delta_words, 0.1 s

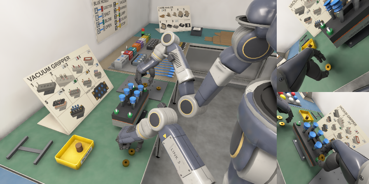R 34 460 723, 0 100 0, -98 0 -19, 17, tips 16 29 124, 24 60 125, 6 62 125, -10 43 56, -22 42 51. L -26 566 433, 0 100 0, 92 0 -39, 37, tips 15 -21 125, 24 -73 126, 6 -73 126, -10 -40 66, -22 -39 59. Base. Camera 1411, 0 57 82, 100 0 0

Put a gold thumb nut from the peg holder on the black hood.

R down 1 tipaway 0 close 15t502520493i498490497m499489495r500500500l500500500 L right 0 open 1t500500500i500500500m500500500r500500499l500500500 B500500500
